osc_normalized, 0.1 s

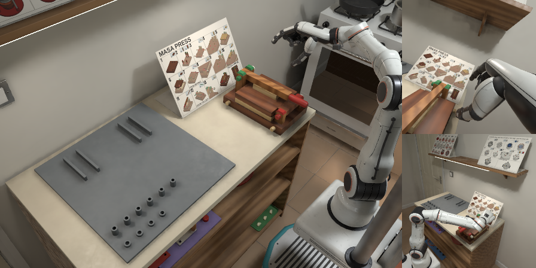R 612 -230 228, 48 33 -81, 85 5 52, 70, tips 21 5 177, 21 130 178, 9 62 106, -14 57 94, -30 56 84. Base. Camera -102 957 1070, 51 -49 -71, -69 -72 1

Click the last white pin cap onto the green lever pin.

[-0.088, -0.052, 0.022, -0.029, 0.097, -0.007, -0.20, 0.000, 0.000, 0.000, 0.000, 0.000, 0.000, 0.000, 0.000, 0.000, 0.000, 0.000, 0.000, 0.000, 0.000, 0.000, 0.000, 0.000, 0.000]
